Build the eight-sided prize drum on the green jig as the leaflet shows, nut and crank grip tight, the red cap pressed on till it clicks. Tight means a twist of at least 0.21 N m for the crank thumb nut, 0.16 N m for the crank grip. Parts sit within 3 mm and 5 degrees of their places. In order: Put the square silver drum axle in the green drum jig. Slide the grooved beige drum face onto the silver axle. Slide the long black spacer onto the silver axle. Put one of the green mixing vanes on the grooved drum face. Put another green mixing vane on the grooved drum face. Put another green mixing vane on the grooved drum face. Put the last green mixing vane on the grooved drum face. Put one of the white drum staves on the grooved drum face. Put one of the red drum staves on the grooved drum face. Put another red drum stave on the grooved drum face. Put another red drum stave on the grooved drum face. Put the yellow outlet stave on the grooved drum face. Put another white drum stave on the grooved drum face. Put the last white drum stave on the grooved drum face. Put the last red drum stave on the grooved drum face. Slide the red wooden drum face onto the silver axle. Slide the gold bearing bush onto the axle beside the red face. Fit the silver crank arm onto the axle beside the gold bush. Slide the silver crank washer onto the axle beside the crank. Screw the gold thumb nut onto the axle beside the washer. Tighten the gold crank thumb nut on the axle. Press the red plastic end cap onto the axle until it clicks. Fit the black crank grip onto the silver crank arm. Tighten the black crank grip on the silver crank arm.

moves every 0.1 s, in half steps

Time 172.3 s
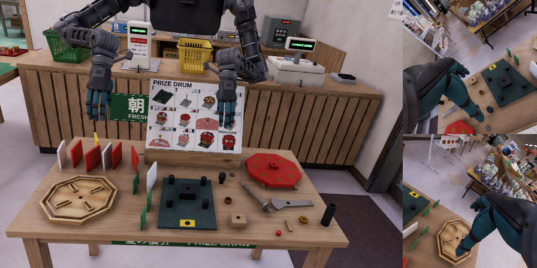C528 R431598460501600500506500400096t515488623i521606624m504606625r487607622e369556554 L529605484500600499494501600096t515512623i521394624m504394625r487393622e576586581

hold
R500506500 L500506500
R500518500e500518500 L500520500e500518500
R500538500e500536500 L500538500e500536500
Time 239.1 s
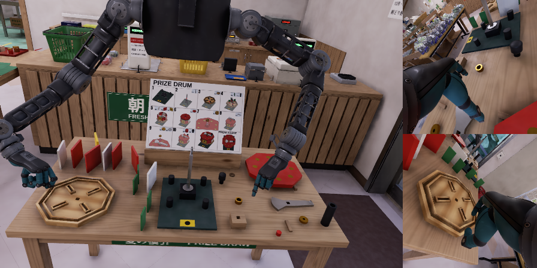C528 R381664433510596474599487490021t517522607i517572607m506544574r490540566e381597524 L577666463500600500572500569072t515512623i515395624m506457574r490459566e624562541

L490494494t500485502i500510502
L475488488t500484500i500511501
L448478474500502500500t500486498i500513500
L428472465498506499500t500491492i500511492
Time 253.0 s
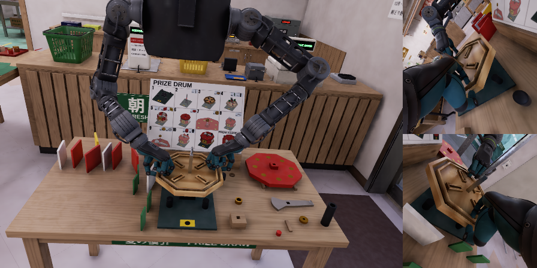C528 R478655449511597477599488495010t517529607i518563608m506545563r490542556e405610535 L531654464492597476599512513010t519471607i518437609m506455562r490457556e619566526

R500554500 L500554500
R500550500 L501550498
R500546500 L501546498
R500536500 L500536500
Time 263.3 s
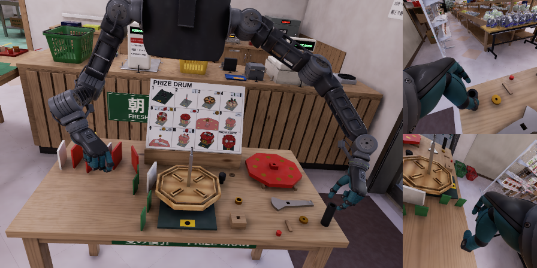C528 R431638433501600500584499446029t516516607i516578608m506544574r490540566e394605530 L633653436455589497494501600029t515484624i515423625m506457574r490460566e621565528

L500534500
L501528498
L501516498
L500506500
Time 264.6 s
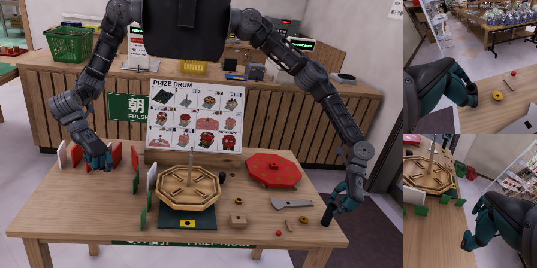C528 R431638433501600500584499446029t516516607i516578608m506544574r490540566e394605530 L633659435455589497494501600016t515476624i515432625m506457574r490460566e617569526

Lt500499500i500505500
Lt500495499i501506499r500500499
Lt501488497i502511496m500500497r500500497
Lt501482495i502516495
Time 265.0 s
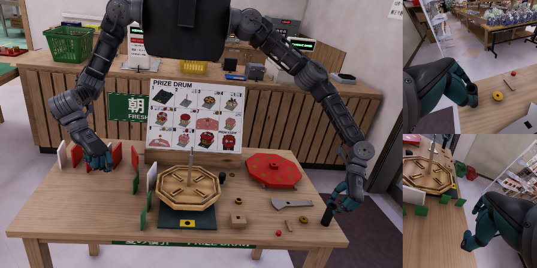C528 R431638433501600500584499446029t516516607i516578608m506544574r490540566e394605530 L633659435455589497494501600014t515475624i516435625m506457573r490460565e617569526

Li502515495m500500497r500500497
Lt501482495i502516495m500500497r500500497
Lm500500497
Lm500500497r500500497
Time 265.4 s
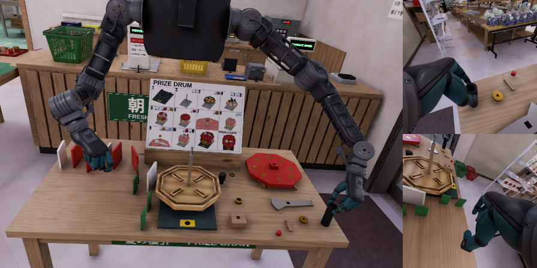C528 R431638433501600500584499446029t516516607i516578608m506544574r490540566e394605530 L633659435455589497494501600013t515473624i515435625m506457569r490460561e617569526

hold
Lm500500497r500499497
L500492500
L500478500t502483496m500500497r500499498
L502452501
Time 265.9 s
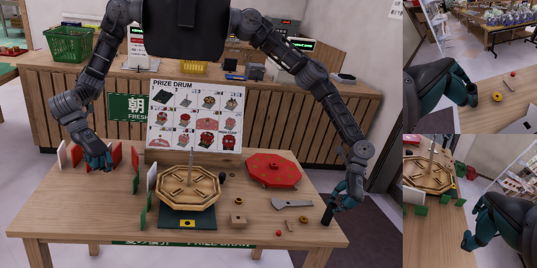C528 R431638433501600500584499446029t516516607i516578608m506544574r490540566e394605530 L633657435455589497494501600013t515473624i515435625m507457565r490459557e618568527

L499422502500502500500
L495400501500508500500t502483495m500499498r500499499
L487388502500514500500
L478386501502518501500
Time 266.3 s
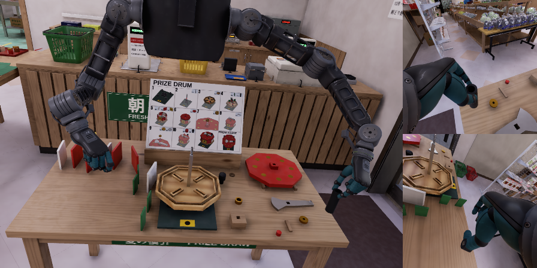C528 R431638433501600500584499446029t516516607i516578608m506544574r490540566e394605530 L631639436455589499499501600013t515473624i515435625m507456563r490458556e625556534

L465388505501522503500
L450396506499526502500
L434406510499528502500
L419418511500526500500
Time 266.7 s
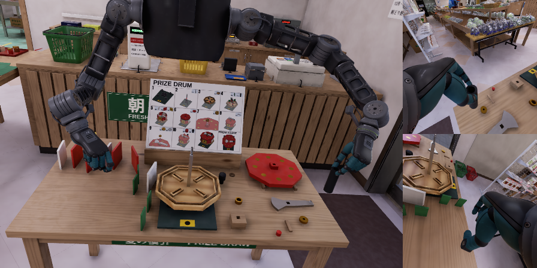C528 R431638433501600500584499446029t516516607i516578608m506544574r490540566e394605530 L622618438456589507516501599013t515473624i515435625m507456563r490458556e629545539

L409430514502526501500
L400440516501526503500
L395450517499526502500
L392460518500526500500
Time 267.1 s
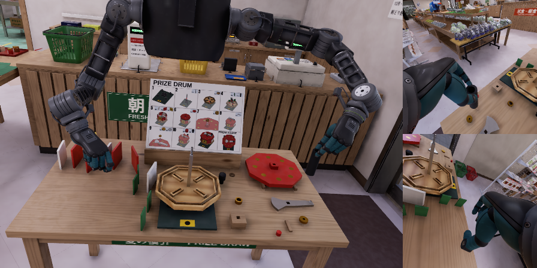C528 R431638433501600500584499446029t516516607i516578608m506544574r490540566e394605530 L602606441458590514533500594013t515473624i515435625m507456563r490458556e630539542

L389466519500526500500
L388468517501526503500
L388472517501526503500
L385478518501526503500
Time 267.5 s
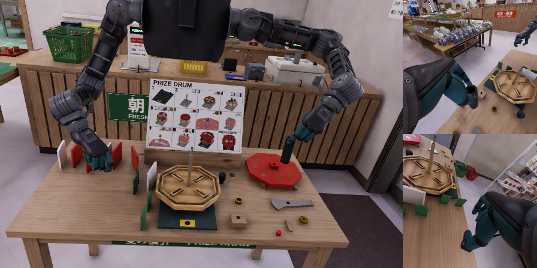C528 R431638433501600500584499446029t516516607i516578608m506544574r490540566e394605530 L580599445461589522550500587013t515473624i515435625m507456563r490458556e630540540

L385480518500526500500e493518468
L385482518500526500500e490524462
L385482518500526500500
L384488520499526502500
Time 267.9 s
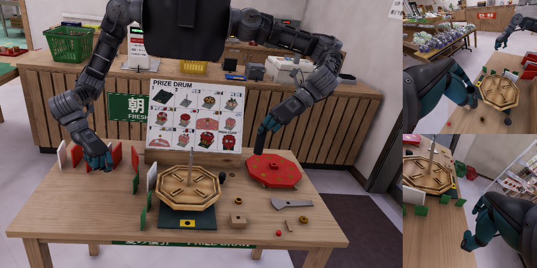C528 R431638433501600500584499446029t516516607i516578608m506544574r490540566e394605530 L557596449466589529565500576013t515473624i515435625m507456563r490458556e628546533

L384488520499526502500
L384492520502526501500
L382494519502526501500
L382496519499524502500
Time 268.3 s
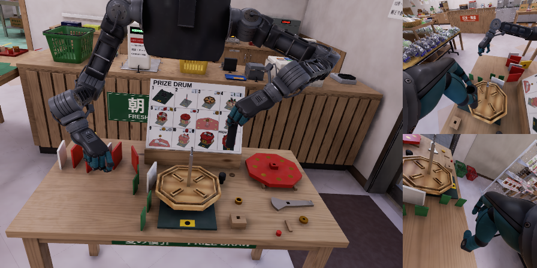C528 R431638433501600500584499446029t516516607i516578608m506544574r490540566e393605530 L533594453472589535578500563013t515473624i515435625m507456563r490458556e622555520

L384500520499518502500e455532434
L391510520500512500500
L399524517
L422534514500502500500
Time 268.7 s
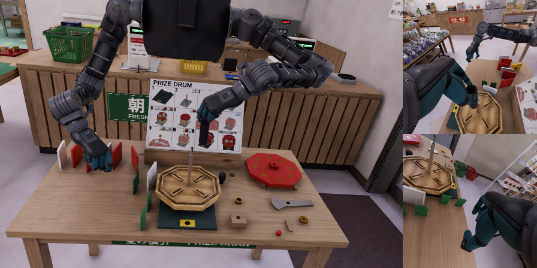C528 R431638433501600500584499446029t516516607i516578608m506544574r490540566e394605530 L511596456475589537583500555013t515473624i515435625m507456563r490458556e613562508

L454534510
L484526504
L497514501
hold
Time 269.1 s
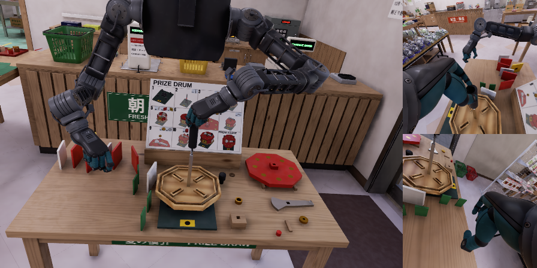C528 R431638433501600500584499446029t516516607i516578608m506544574r490540566e394605530 L505602458475589538583500555013t515473624i515435625m507456563r490458556e609565506

L501500498
hold
hold
hold
L498504499
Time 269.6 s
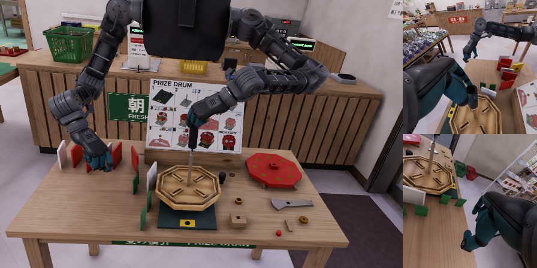C528 R431638433501600500584499446029t516516607i516578608m506544574r490540566e394605530 L505602457475589537583500555013t515473624i515435625m507456563r490458556e609565506

L497508498501500498500
L496516500
L498522499
L500530500t503483495m500499500r500499500
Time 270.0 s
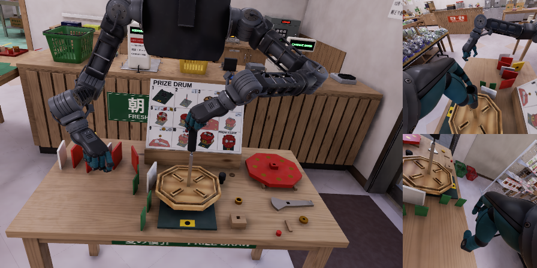C528 R431638433501600500584499446029t516516607i516578608m506544574r490540566e394605530 L504605457476589538583500555013t515473624i515435625m507456563r490458556e609566506

L500534500
L499530502
L500522500
L500514500
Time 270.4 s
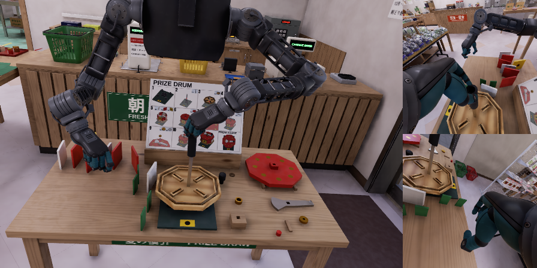C528 R431638433501600500584499446029t516516607i516578608m506544574r490540566e394605530 L504611457476589538583499555013t516473624i515435625m507455562r490457556e608568506

L500512500
L500512500
L500512500
L500510500
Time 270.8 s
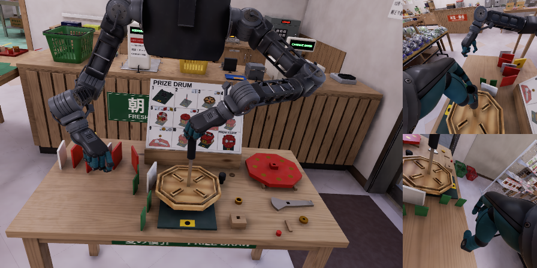C528 R431638433501600500584499446029t516516607i516578608m506544574r490540566e394605530 L504613457476589538583499555013t516473624i515435625m507455562r490457556e607569507

L500508500
hold
hold
hold
L500514500
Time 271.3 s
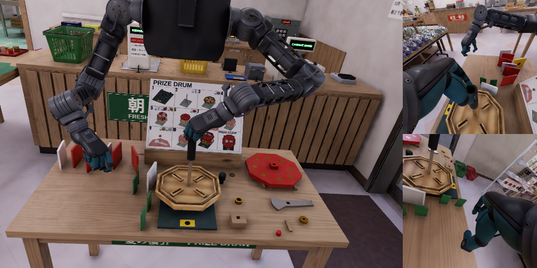C528 R431638433501600500584499446029t516516607i516578608m506544574r490540566e394605530 L504614457476589538583499555013t516473624i515435625m507455562r490457556e607570507

L500532500
L500556500t500483495
L500570500
L500578500e487520502
